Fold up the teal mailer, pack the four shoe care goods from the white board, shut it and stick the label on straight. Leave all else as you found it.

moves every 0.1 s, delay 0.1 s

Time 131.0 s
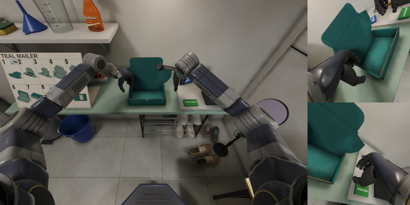C550 R531616375500600500515500599032t515523625i521570625m504570625r487570622l473572609e584591300 L462620377502600501444502417046t515484625i521423625m504423625r488422622l473421609e401586294 E500549

L501500498500481500500
L500500498500481501500
L500500498500481501500e503494505
L500499498500481500500
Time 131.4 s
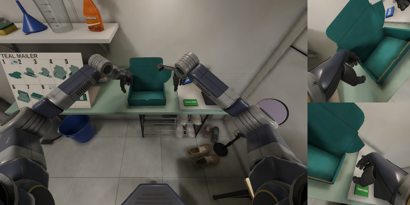C550 R531616375500600500515500599032t515523625i521570625m504570625r487570622l473572609e584591300 L463620377501600500470501405046t515484625i521423625m504423625r488422622l473421609e402586295 E500549

L500499498499481500500
L501499498499482500500
L501499498500482501500
L500499498500482501500
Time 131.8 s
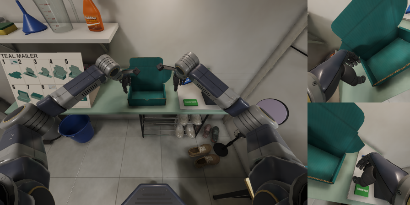C550 R531616375500600500515500599032t515523625i521570625m504570625r487570622l473572609e584591300 L463620376501600500498500400046t515484625i521423625m504423625r488422622l473421609e404584297 E500549

L501499499500489500500
hold
hold
hold
hold
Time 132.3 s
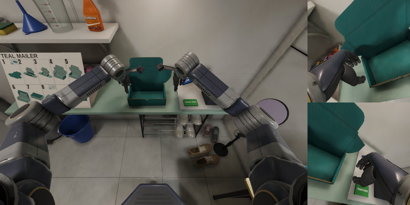C550 R531616375500600500515500599032t515523625i521570625m504570625r487570622l473572609e584591300 L463620376500600500511500401046t515484625i521423625m504423625r488422622l473421609e406584299 E500549

hold
L500499498
L500499497
hold
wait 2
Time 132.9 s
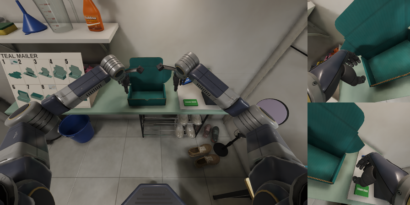C550 R531616375500600500515500599032t515523625i521570625m504570625r487570622l473572609e584591300 L463619376500600500511500401046t515484625i521423625m504423625r488422622l473421609e406584299 E500549

L504508496500498501500
L506516493500496501500e504505501
L505515494
L502510498
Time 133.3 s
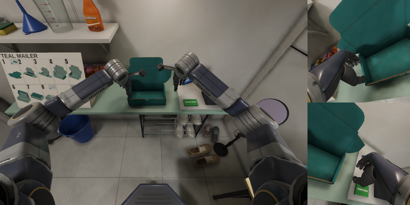C550 R531616375500600500515500599032t515523625i521570625m504570625r487570622l473572609e584591300 L464624374500600500514500401046t515484625i521423625m504423625r488422622l473421609e407585299 E500549

L500507499
L500511499t501500500
L500514500
L499516500
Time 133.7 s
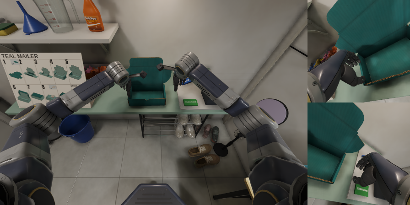C549 R531616375500600500515500599032t515523625i521570625m504570625r487570622l473572609e584591301 L465625375500600500514500401046t514484624i521423625m504423625r488422622l473421609e407586300 E500549

L499516500t502499500i500500501
L499516499
Lt503498501
Lt503497501i500498501
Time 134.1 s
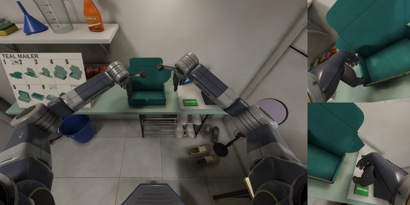C549 R531616375500600500515500599032t515523625i521570625m504570625r487570622l473572609e584591301 L465625376500600501514501401047t513486624i521425625m504423625r488422622l473421609e407586300 E500549

L498513498t503496501
L496497497t504496501i500497501
R497500500 L491480495501502500500
R483502499500499500500 L478471488505507500500t501499500e474490484
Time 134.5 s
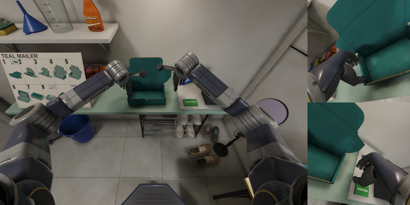C549 R531616375500600500515500599032t515523625i521570625m504570625r487570622l473572609e584591300 L464624375500600499514499401046t515483625i521423626m504423625r488422622l473421609e407586299 E500549

R470504496500498500500 L465472477507512500500t499501499i500501499
R467509496500498499500 L458478473508513500500t498502499
R472513498501498499500 L457482473508513500500
R485515500 L460486471507511500500t499501500e468508449
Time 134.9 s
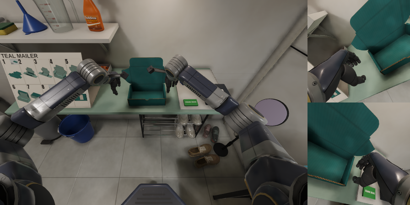C549 R520620375501600499512500599032t515523625i521570625m504570625r487570622l473572609e578591303 L449612366500599511497511401045t516483624i521423625m504423625r488422622l473421609e393585286 E500549

R497514499 L462489468506509500500e473508446
R502510498 L463493464505507500500e479510443
R502508498 L462496462504506499500
R502509498 L461497463504506499500
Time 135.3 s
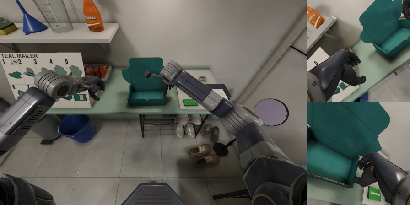C549 R517624375500600500512500599031t515524625i521570625m504570625r487570622l473572609e576594303 L432608352503598520484520403046t515484624i521423625m504423625r488422622l473421609e380589262 E500549

R502512499499500500500 L465496467504505499500
R502513499t500499500 L479498480
L494500494500501500500
hold
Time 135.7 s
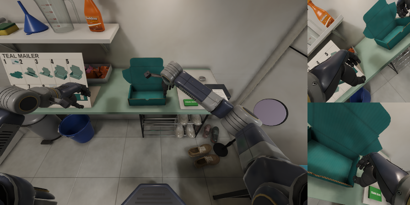C549 R517625375500600500511500599031t515524624i521570625m504570625r487570622l473572609e576595303 L420607342505597525479525405046t515484624i521423625m504423625r488422622l473421609e379595241 E500549

hold
hold
L501499500
Ri501500501 L501499501
hold
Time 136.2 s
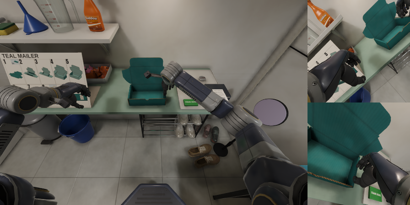C549 R517625375500600500511500599031t515524624i521570625m504570625r487570622l473572609e576595303 L420607342505597524479525405046t515484624i521423625m504423625r488422622l473421609e379595241 E500549

hold
hold
R502495498t499500501i500502500
R504480497499499499500e503488504
R509470496501494500500e511486502
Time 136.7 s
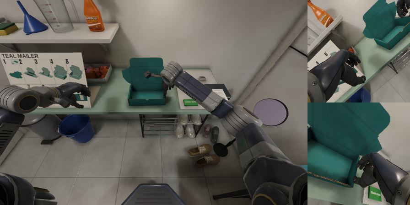C549 R517624375500600500512500599032t515523624i522570626m504570625r487570622l473572609e576594303 L420607342505597524479524405046t515484624i521423625m504423625r488422622l473421609e379595241 E500549

R516471493502490500500t500501500i499500500e520491496
R520478490502487501500
R522485490502485501500i500499500
R524488491503485500500 L501500500
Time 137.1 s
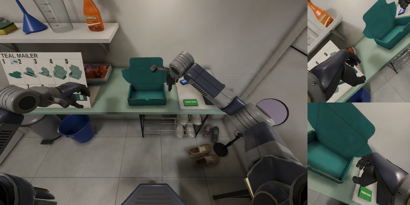C549 R523613372500600502498498600032t515524625i521571626m504570625r487570622l473572609e583590301 L420607341505597524479524405046t515484624i521423625m504423625r488422622l473421609e379594240 E500549

R524489491503485500500 L501500500
R524489491502485501500
R522489492502486501500
R514493494501491500500
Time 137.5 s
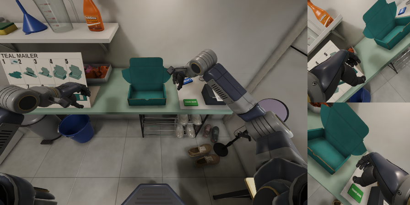C549 R532609369499600506478494597031t515524625i521570626m504570625r487570622l473572609e594592293 L420607341505597524479524405046t515484624i521423625m504423625r488422622l473421609e378594240 E500549

hold
hold
R500500500500500500500
hold
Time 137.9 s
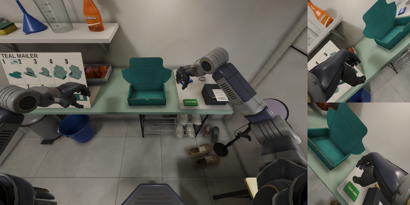C549 R536606367498600507468493594031t515524625i521570626m504570625r487570622l473572609e596593291 L420607341505597524479524405046t515484624i521423625m504423625r488422622l473421609e378594240 E500549

hold
Rt500496500i500505501m500502500r500499500
Rt500485501i501516502m500511501r501487493l501494499
Rt500473500i502529500m501524501r502473476l504478490
Rt500469498i502529498m502530500r502471455l506468472
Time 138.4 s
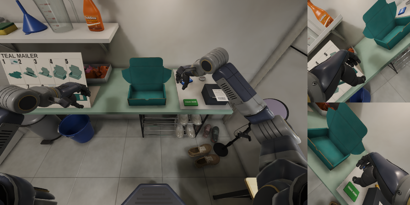C549 R536606367498600507468493594040t515520625i521576627m504573626r488567621l473571609e596593291 L420607341505597524479524405046t515484624i521423625m504423625r488422622l473421609e378594240 E500549

Rt500477497i501518498m502526499r502483457l506473458
Ri501509498r501496469l503488464
Rl500499478
Rr500501496l500501492
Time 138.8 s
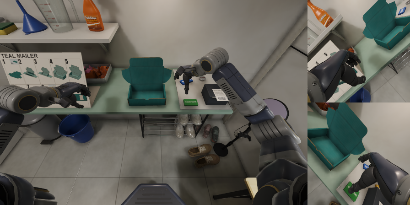C549 R536606367498600507468493594096t515489623i523604625m506605626r490539572l479537569e596593291 L420607341505597524479524405046t515484624i521423625m504423625r488422622l473421609e378594240 E500549

Rr500500498l500501497
Lt500503501i500496501m500498500r500501500
Rr500500499l500500499 Lt500511502i501489502m501491502r500514494l500506500
Lt500521501i502479501m501481502r501533475l504527491
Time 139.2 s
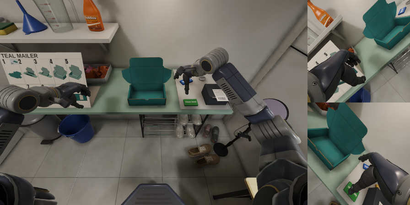C549 R536606367498600507468493594096t515488623i524605625m506606626r490540566l479539560e596593291 L420607341505597524479524405049t515485625i521421626m504422625r488423622l473421609e378594240 E500549

Lt500524498i502479499m502475500r502536456l506540470
Lt500518497i502486498m502479498r502522453l505532455
Li501491497r501506469l501513463
Ll500501481
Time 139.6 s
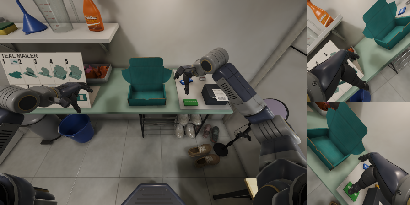C549 R536606367498600507468493594096t515488623i524605625m506606626r490540566l478539560e596593291 L420607341505597524479524405096t515510624i523398625m506396626r490461574l479462573e378595240 E500549

Li500497499m500499500l501500496
Lr500500498l501500498
Lr500500499l501500498 B501499500
B507493500
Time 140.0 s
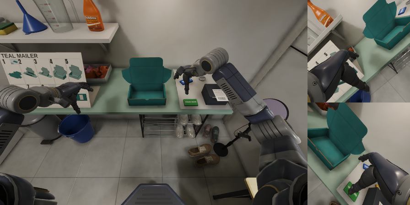C549 R536606367498600507468493594096t515488623i524605625m506606626r490540566l478539560e596593291 L420607341505597524479524405096t515512623i523394624m506393625r490460567l479462563e378595240 E500549

R501500499 Ll500500498 B518482499
B529472499
B536466499
B537464499
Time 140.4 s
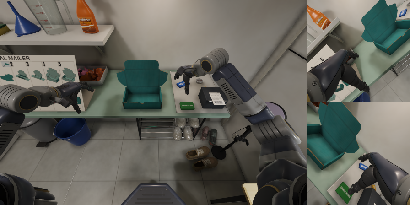C549 R537606368499600507468493594096t515488623i524605625m506606626r490540566l478539560e598593292 L420607342506597524479525405096t515513623i523394624m506394625r490460566l479461560e380595242 E500549

B533467499
L498498496500500500500 B525475499
B514487500
hold
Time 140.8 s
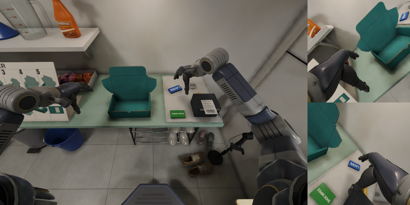C550 R536607367498600506468493594096t515488623i524605625m506606626r490540566l478539560e594593289 L419607341505597523479524405096t515512623i523394624m506394625r490460566l479461560e376594238 E500549

hold
hold
hold
hold
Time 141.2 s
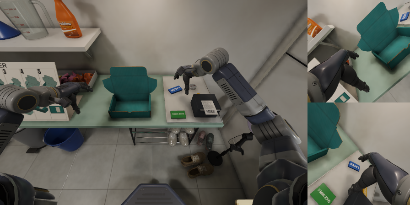C549 R536606367498600507468493594096t515488623i524605625m506606626r490540566l478539560e597593291 L420607341505597524479524405096t515513623i523394624m506394625r490460566l479461560e379594241 E500549

hold
hold
hold
hold
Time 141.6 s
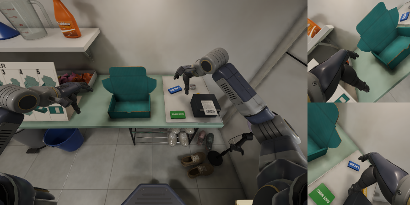C549 R536606367498600507468493594096t515488623i524605625m506606626r490540566l478539560e596593291 L420607341505597523479524405096t515513623i523394624m506394625r490460566l479461560e378594241 E500549

hold
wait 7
R498505484500506500500t500503501i500496501m500497500
R495510469499512500500t500511502i500488501m500488500
R494512462499514500500t500512501i500489500
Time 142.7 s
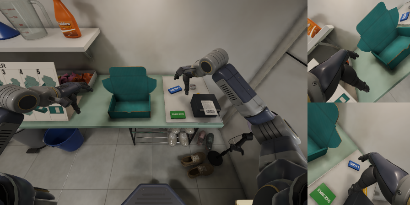C549 R536607365498600507471493595096t515488623i524604625m506606626r490540566l478539560e597594290 L420607341505597523479524405096t515513623i523394624m506394625r490460566l479461560e378594240 E500549

R495514461498515500500t500512500i500493499m500489499
R495514461498515500500t500502500i500504499m500499499e498512493
R495513464498514500500t501516501i500494501m500491500r500501498l500501498e497509495
R498508477t500506500i500497500m500498500r500501500l501500500
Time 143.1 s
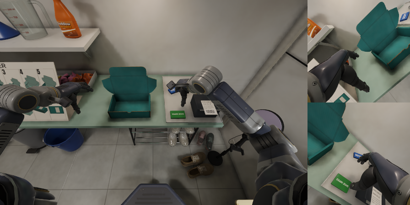C549 R533613348499600505493495600077t515501624i524593625m506593625r490540566l478539560e596601286 L420607341505597523479524405096t515513623i523394624m506394625r490460566l479461560e378594241 E500549

R500503491499503499500t501519499i499489500m500491500r500500498l501500498
Rt500494499i500501499m500501500r500500501l500500501
Ri500501499
R500499500l500500501
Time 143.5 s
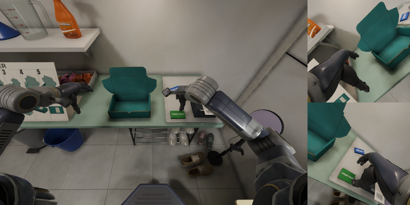C549 R532616343500600504501496600058t516514625i523587626m506588625r490540565l479539559e595603285 L420607342505597523479524405096t515513623i523394624m506394625r490460566l479461560e378594241 E500549

Ri500501500
R500502499
R501513499
R501523499
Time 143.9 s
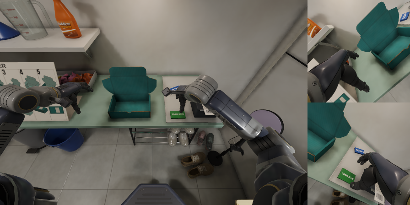C549 R532616343500600504501496600071t515504624i523590625m506590625r490540566l479539560e595603285 L420607342505597523479524405096t515513623i523394624m506394625r490460566l479461560e378594241 E500549

R500525499
R500524499
R500524499e501511488
R500524498e501510488
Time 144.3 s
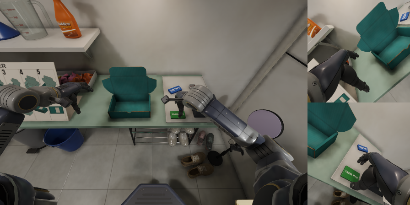C549 R532627343500600504500496600071t515504624i523590625m506590625r490540566l479539560e595609280 L420607341505597523479524405096t515513623i523394624m506394625r490460566l479461560e378594241 E500549

R501525498e500511487
R501524498e500511487
R501514498
R501504499
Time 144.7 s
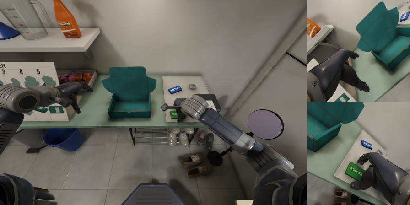C549 R532637342500600503500497600071t515504624i523590625m506590625r490540566l479539560e595613274 L420607342505597523479524405096t515513623i523394624m506394625r490460566l479461560e378594241 E500549

hold
Rt499501500
hold
Rt499506500i500495500m500495500
Rt500513500i500488500m500488500
Ri500488500
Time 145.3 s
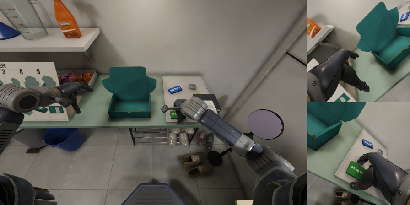C549 R532638342500600504501496600071t515504624i523589625m506590625r490540566l479539560e595613274 L420607342505597523479524405096t515513623i523394624m506394625r490460566l479461560e378594241 E500549

Rt500512500i500489500m500488500
Rt500499500i500495500m500495500
Rt500501500i501500500m501500500
Rt501516499i500495499m500494498r500500499l500500499
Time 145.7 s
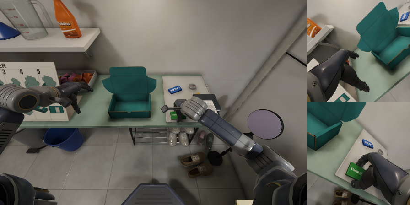C549 R532638342500600503500497600052t515509624i523575625m506577625r490540566l479539560e595613274 L420607342505597523479524405096t515513623i523394624m506394625r490460566l479461560e378594241 E500549

Rt502532494i499487497m500487496r500500497l500500497
R501499500t503542490i498482496m499482495l501500497
R501482502m499487496r500500497
R500462503t503540489i499485496m499487496r500500497l501501498
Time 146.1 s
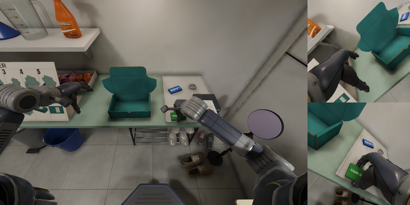C549 R532638342500600503500497600043t515512624i523569624m506570623r490540564l479539557e595613274 L420607342505597524479524405096t515513623i523394624m506394625r490460566l479461560e378594241 E500549

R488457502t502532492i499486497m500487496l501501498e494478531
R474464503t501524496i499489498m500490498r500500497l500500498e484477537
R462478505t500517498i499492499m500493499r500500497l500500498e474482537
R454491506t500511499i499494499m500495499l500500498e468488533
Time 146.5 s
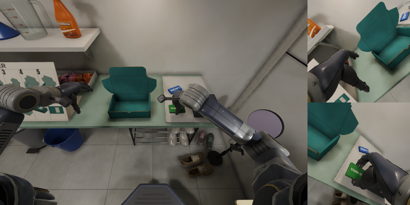C549 R527623343500600504500496600042t515515624i524572625m506573625r490540561l479540555e592606286 L420607342505597523479524405096t515513623i523394624m506394625r490460566l479461560e378594241 E500549

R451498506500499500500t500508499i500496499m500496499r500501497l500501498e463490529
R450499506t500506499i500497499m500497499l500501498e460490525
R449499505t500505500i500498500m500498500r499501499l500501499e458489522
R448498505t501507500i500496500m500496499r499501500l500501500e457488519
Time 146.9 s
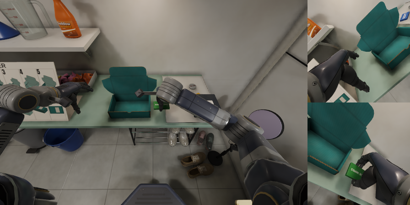C549 R506620347501600503500497600044t515513624i524572625m506573625r490541557l479540552e576600299 L420607341505597523479524405096t515513623i523394624m506394625r490460566l479461560e378594241 E500549

R446498507t501512499i499493499m500494498e454487516
R445498508t501514498i499492498m500492497r500501499e452486513
R446498508501499501500t501513498m500494498r500501499l500500499e452485509
R448497507m500493499e454486504
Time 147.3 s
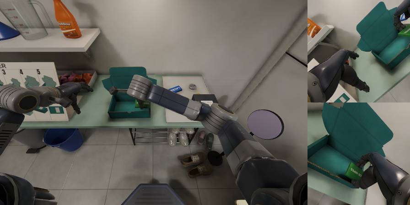C549 R482620350501600503500497600043t515513625i524572625m507572625r490542557l478541552e555594307 L420607341505597523479524405096t515513623i523394624m506394625r490460566l479461560e379594241 E500549

R449497505i499493499r500501499e453485500
R451498504t501514499e454484497
R469498502
R490499500t501512499i500494499m499495498
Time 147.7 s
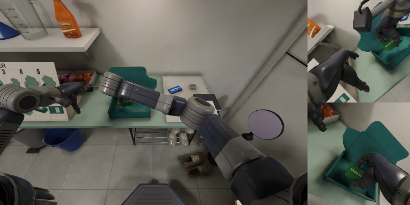C549 R459619353500600503499497600043t515513624i523571625m507572625r490543556l478541551e535587307 L420607341505597523479524405096t515513623i523394624m506394625r490460566l479461560e379594241 E500549

Rt501510499i500495499m499496498
Rt501508499i500496499
Ri499497499m500497499r500500501l501500501
Ri499495499m500496499
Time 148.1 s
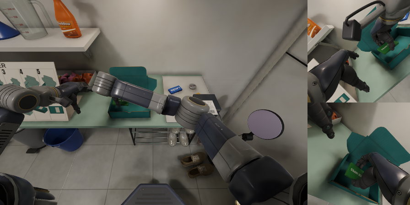C549 R456619353500600504499496600044t515513625i524572625m506572625r490543556l478541551e532586307 L420607341505597523479524405096t515513623i523394624m506394625r490460566l479461560e378594241 E500549

Rt501512499i499494499m500495499
Rt501516498i499492498m500493498
Rr500500499l500500499
Ri499492499
